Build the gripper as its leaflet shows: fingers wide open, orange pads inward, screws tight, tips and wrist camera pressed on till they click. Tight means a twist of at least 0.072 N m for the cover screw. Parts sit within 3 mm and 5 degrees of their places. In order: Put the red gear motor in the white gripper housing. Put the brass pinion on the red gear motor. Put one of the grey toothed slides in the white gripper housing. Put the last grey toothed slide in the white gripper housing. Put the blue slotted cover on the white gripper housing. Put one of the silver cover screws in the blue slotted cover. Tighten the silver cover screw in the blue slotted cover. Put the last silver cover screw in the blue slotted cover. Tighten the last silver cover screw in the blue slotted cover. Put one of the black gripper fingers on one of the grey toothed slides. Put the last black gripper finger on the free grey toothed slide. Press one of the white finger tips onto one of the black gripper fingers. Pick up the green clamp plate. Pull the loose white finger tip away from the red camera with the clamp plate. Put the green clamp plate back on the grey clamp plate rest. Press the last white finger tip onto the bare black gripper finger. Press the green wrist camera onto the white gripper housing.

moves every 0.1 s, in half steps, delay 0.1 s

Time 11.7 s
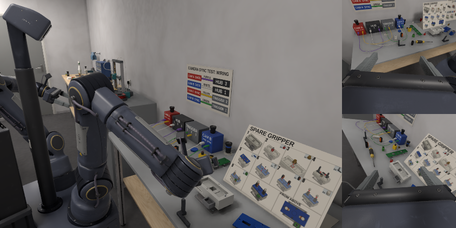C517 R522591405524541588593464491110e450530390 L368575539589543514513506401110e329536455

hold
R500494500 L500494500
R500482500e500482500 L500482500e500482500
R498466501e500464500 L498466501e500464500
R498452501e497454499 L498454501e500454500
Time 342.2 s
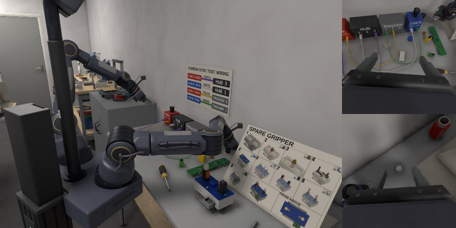C517 R600645523563578501499502400066e540591447 L473589570567572517525500403110e377508521

L497498499
hold
hold
R504508499499498498470
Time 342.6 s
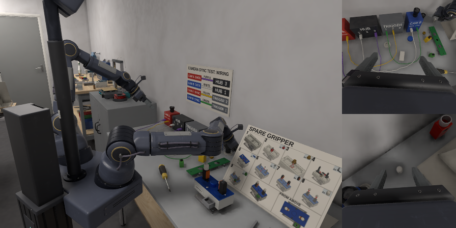C517 R600646523563578500498502400066e540592448 L473589570567572517525500403110e377508521

R508518499497498497500
R512528498
R513532500
R513530500
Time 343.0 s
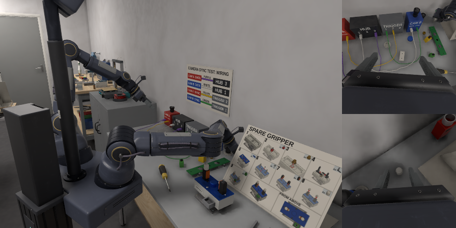C517 R603651523564577500499500400042e539594449 L473589571567572517525500403110e377508521

R508524499499500498500
R504516499
R502508499
R500502500
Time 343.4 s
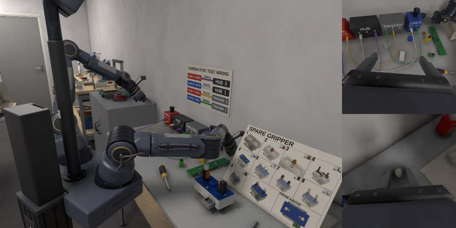C517 R605656523564577499499500400036e539597451 L473589570567572517525500403110e377508521

hold
hold
R497496499500500500464
hold
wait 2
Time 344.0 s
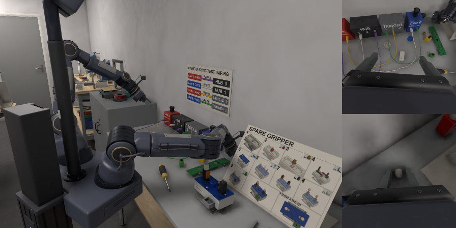C517 R605656523564577499499500400035e539597451 L473589570567572517525500403110e377508521

hold
hold
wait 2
R490480497
R479460491
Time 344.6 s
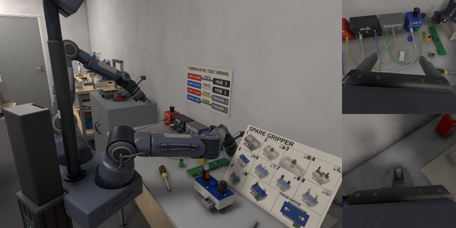C517 R605656523564577499499500400020e539597451 L473589570567572517525500403110e377508521

R459446477e506472459
R437446464500502500500e506474449
R422446457500504500500
R413446451500504500500
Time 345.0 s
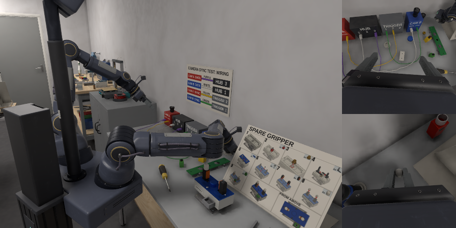C517 R597647518565576500499500400020e540592443 L473589570567572517525500403110e377508521

R408450449500504500500
R406452448499504503500
R406452450499504503500
R408452449498506501500e494470460
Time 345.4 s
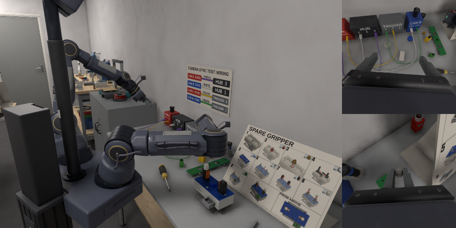C517 R579637508565576498497501400020e540583431 L473589570567572517525500403110e377508521

R406452448e492470467
R408452447498504501500e491466469
R408452447500504500500e483432472
R406452448501506502500e473400478
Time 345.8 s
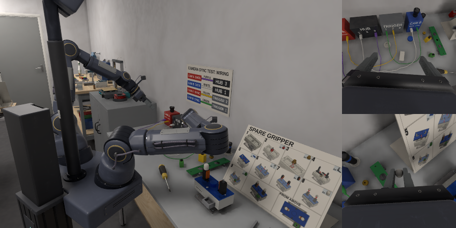C517 R560627497565576497494500400020e538576423 L473589570567572517525500403110e377508521

R408452447499506503500e463388482
R413454443499506503500e457402477
R422454429498510501500e446404465
R436458413498516501500e434410450
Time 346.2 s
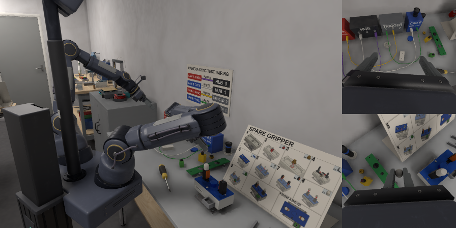C517 R542617486564576495491501400020e531555418 L473589570567572517525500403110e377508521

R462466403499522503500e433438429
R490476393501526502500e434472409
R518486389500530500500e443500404
R536494390500532500500e449516408
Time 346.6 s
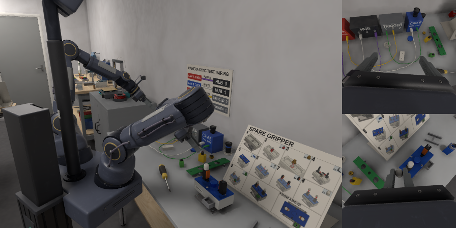C517 R533610466563577486477500403020e517542403 L473589570567572517525500403110e377508521

R546500395500532500500e452524418
R548506399497530499500e454526429
R536522420497524499500
R523538449499516498500
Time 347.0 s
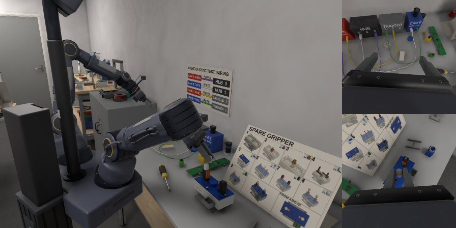C517 R543610444557577472456500410020e507547385 L473589570567572517525500403110e377508522

R512538476
R502532493
R496518500
hold
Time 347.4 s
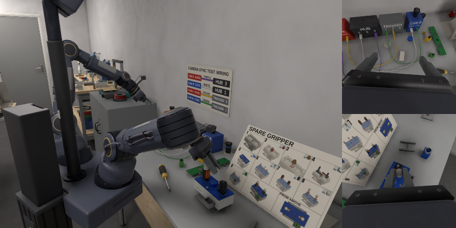C517 R547618437556576467450500414020e506551382 L473589570567572517525500403110e377508521

hold
R497498499
R501498497
R512498491
R524500485
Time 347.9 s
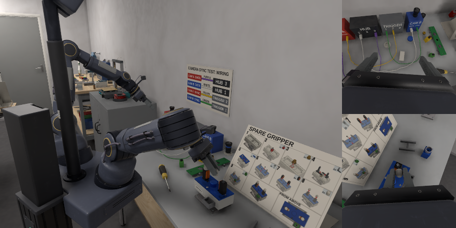C517 R547619437556576468450500414020e507551382 L473589570567572517525500403110e377508521

R530504482
R528506483
R519506489
R504506494
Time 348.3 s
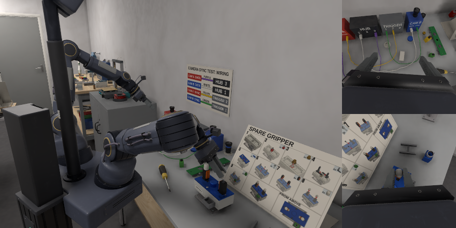C517 R553620434556577468450500414020e505552380 L473589570567572517525500403110e377508521

R497504499
hold
hold
hold
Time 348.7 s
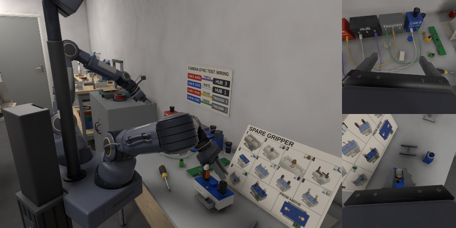C517 R554621433556576468450500414020e505553379 L473589570567572517525500403110e377508521

R497498499500502500500
R496500500e506508500
R496502501
R498504501
R497504499
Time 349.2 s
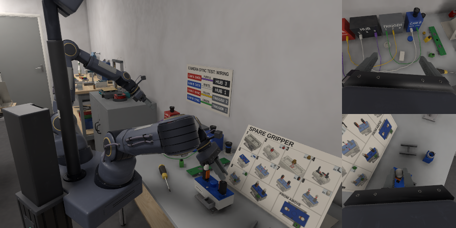C517 R554622434555576467449500414020e506554379 L473589570567572517525500403110e377508522

R497506499
R497508499
R497512497
R497512499
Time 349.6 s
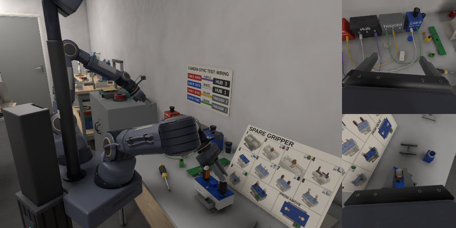C517 R554623434556576467449500414020e507555380 L473589570567572517525500403110e377508522

R497510497
R497508499
hold
R497498497
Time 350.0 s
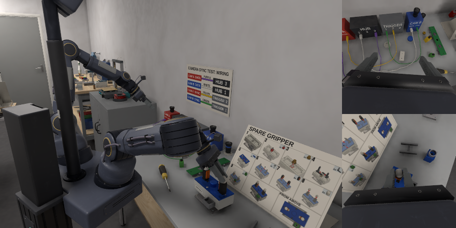C517 R553624434556576467449500414020e508556380 L473589571567572517525500403110e377508522

hold
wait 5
R499496496
hold
hold
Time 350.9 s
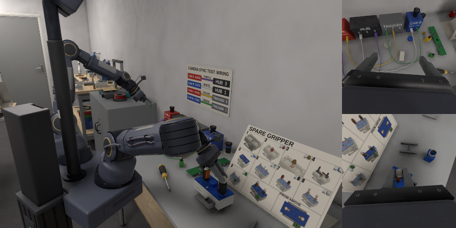C517 R553624434555577468449500414020e507556379 L473589571567572517525500403110e377508522

R497498497
hold
hold
R499500498500500500515
R499500498500500500513
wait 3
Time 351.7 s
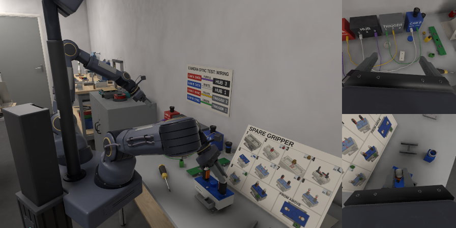C517 R553624434555577468449500414022e507556379 L473589570567572517525500403110e377508522

R497498499
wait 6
R496498500
hold
hold
hold
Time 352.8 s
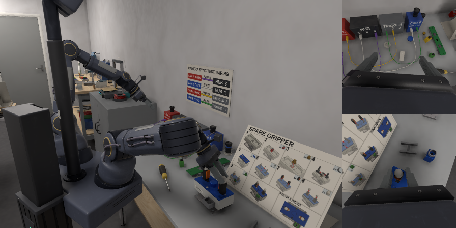C517 R553625433555577467449500414033e507556379 L473589570567572517525500403110e377508522

R498478501
R497454503500500500533
R494428507500496500500
R491410516500492500500e470462500
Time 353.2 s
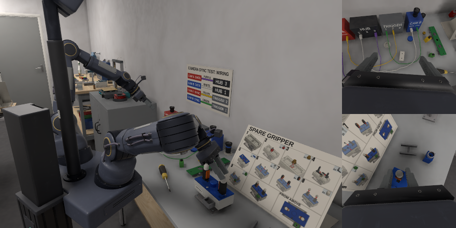C517 R553619434555577468449500414035e506553379 L473589570567572517525500403110e377508522

R480406533500488500500e481468507
R468416551500484500500
R451436568499482498500
R436458580499480498500
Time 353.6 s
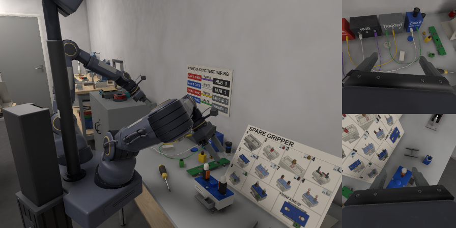C517 R548600442558577474458501409066e501545381 L473589570567572517525500403110e377508522

R428476587498482501500
R427484591498482501500
R433490595500482500500
R440494597503482501500
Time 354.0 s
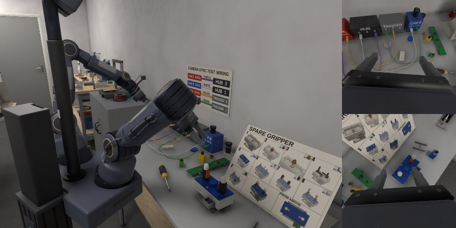C517 R534596461562576481471499404066e505535394 L473589570567572517525500403110e377508522

R458498582501486502500
R473500566501490502500e461440572
R481500558501492502500e454446566
R482498556502492499500e470464558
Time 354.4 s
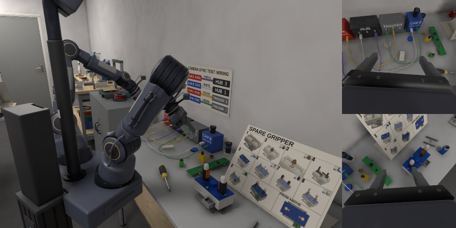C517 R526595477563576486480499402066e500521412 L473589571567572517525500403110e377508522

R487498562502492499500
R489500568503490501500
R492502571501490502500
R492502582500490500500
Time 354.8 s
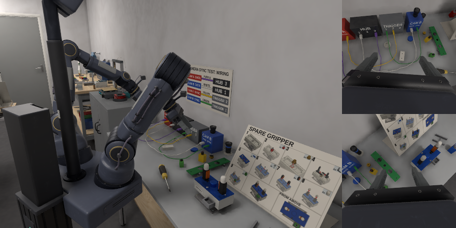C517 R524595490563577491486500401066e503520424 L473589571567572517525500403110e377508521

R493504601501488497500
R494510611502486499500e556554605
R495514613500486500500e545554603
R496522610500486500500e529552600
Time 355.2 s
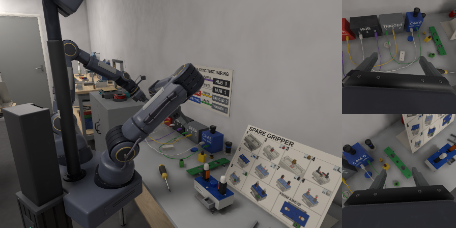C517 R523597512564577496495500400066e516529443 L473589571567572517525500403110e377508521

R493528607502486499500e516550594
R490540604502486499500
R488550599502486499500
R486554582502486499500
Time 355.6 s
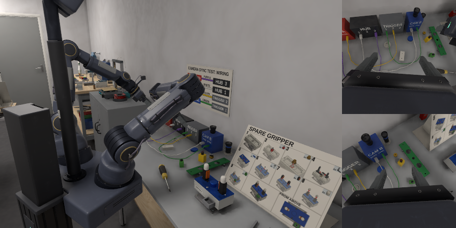C517 R521605535564577502504499400066e520540464 L473589571567572517525500403110e377508521

R486554565502488499500
R489544545502492499500
R491530527502494499500
R494516513
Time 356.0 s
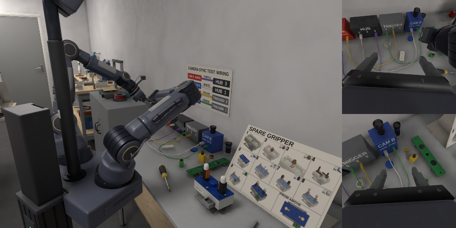C517 R519615547564576506511499401066e519549477 L473589571567572517525500403110e377508521

hold
hold
hold
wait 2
R500498496
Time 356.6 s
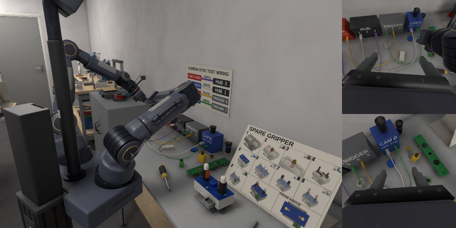C517 R518617549564576508512500401066e519550479 L473589571567572517525500403110e377508521

hold
hold
hold
B497500498
B486501491
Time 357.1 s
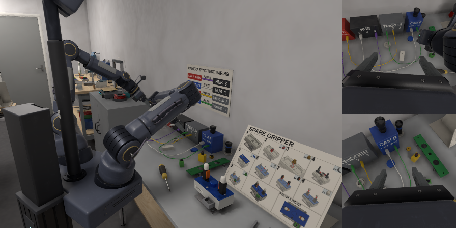C517 R519617548564576508512500401066e519550479 L473589571567572517525500403110e377508521

B471503482
B458504474
B452505470
B455504471
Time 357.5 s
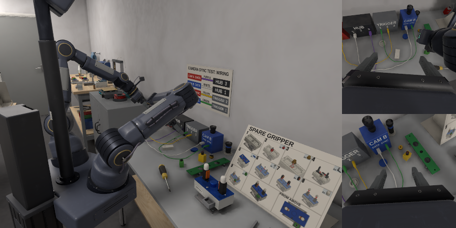C517 R516617535564576505507500400066e513550465 L471589559568572514520500402110e372508514

B466503478
B482502488
hold
hold
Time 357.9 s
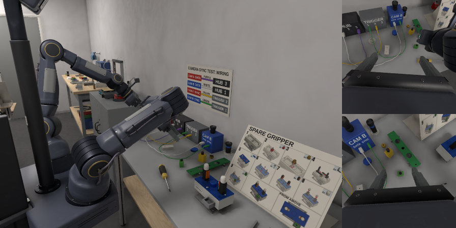C517 R511616516565576501501500400066e504550448 L468588543569572510514500401110e368508506

hold
hold
hold
hold
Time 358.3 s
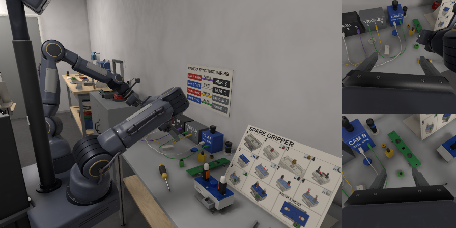C517 R511617517565576501501500400066e504550448 L468589544569572510514500401110e367508506

hold
R499518498 L479498508500494500500
R499540496 L458498518500486500500
R499564496 L439498536500478500500
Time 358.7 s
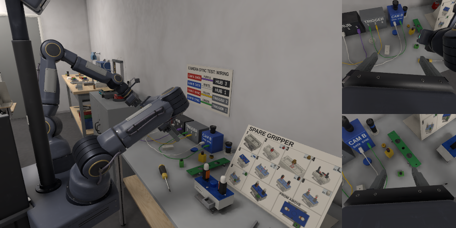C517 R511618517565576501501500400066e504551448 L467589545568572511516500401110e366508505

R499580496 L430500554501472502500
R499582498 L427502572501466502500
R499574498e511548517 L428504582499464503500
R497556499 L419510579499462503500
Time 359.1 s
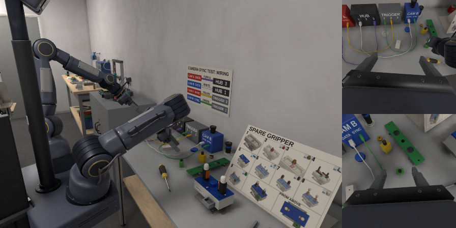C517 R511633516565576500501500400066e506558452 L453589556565572524535500406110e359507503

R499536496 L411512565501464502500
R499516496 L398514542500466500500
L396514524500470500500
L420512509501478502500
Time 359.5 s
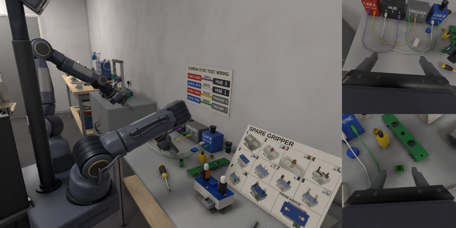C517 R511643516565576500501500400066e507564454 L435592570556573539558500418110e353507501

L449508502501486502500
L465506498499490503500
L467504497498492501500
L466506496500492500500
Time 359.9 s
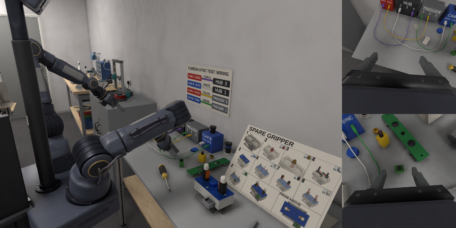C517 R511643516565576500501500400066e507564454 L422594571550574546567500426110e345508498

L464506494500492500500
L452506497501488502500
L432510500501484502500
L415514502501480502500e511490455
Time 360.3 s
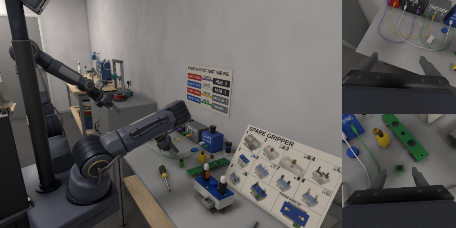C517 R511642516565576500501500400066e507564454 L414596571547574548572500430110e344507494

L415516506500478500500e510494469
L417518512498476501500e508496482
L437516513498482501500e507498495
L457512510501488502500e508500499
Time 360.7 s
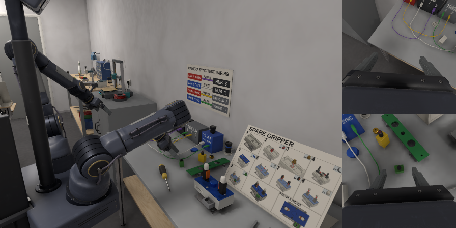C517 R511642516565576501501500400066e507564454 L397600573539574555582500442110e346506487

L476506505501492502500
hold
hold
hold
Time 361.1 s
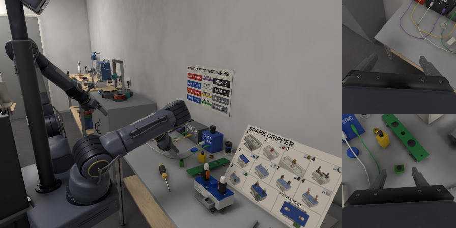C517 R511642516565576500501500400066e507564454 L392601574535575557585500448110e347506487

hold
hold
hold
L499498496
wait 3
R506508498500496500479
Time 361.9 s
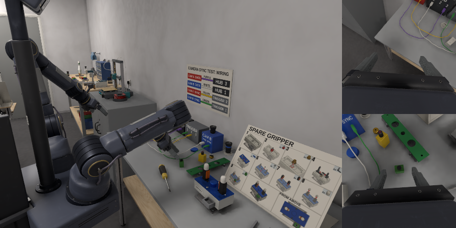C517 R511642516565576501501500400066e507564454 L392601574535575557585500448110e347506487

R512520498500494500500
R516530498500492500500
R516534498500494500500
R513532500500496500500
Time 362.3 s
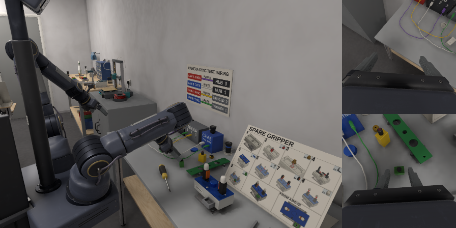C517 R514647516565576503505500400045e508566453 L392601574535575557585500448110e347506487

R510526498
R506516498
R504510499
hold
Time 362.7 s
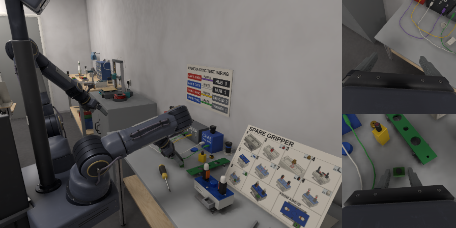C517 R516652516564576504506499400045e509569453 L392601574535575557585500448110e347506487

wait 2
R499500498500500500460
R499500498500500500460
R499498498500500500460
hold
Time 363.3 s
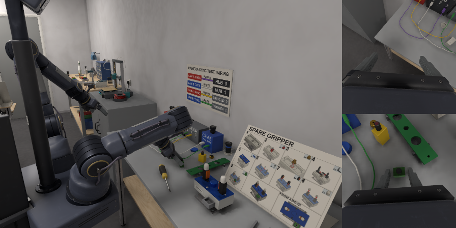C517 R516653516564576504506499400043e509570453 L392601574535575557585500448110e347506487

R499498498500500500464
hold
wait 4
R498480494
R499460485502498499500
